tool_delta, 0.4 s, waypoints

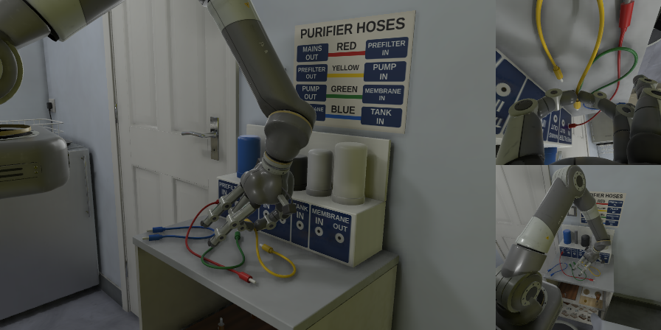R 13 327 839, -25 90 35, -91 -9 -41, 0, tips 0 -15 158, 30 103 172, 0 9 162, -30 104 173. Camera 394, 0 21 98, 100 0 0

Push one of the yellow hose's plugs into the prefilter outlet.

R436515520525494553501t500508495i500494503m500487492r500494502
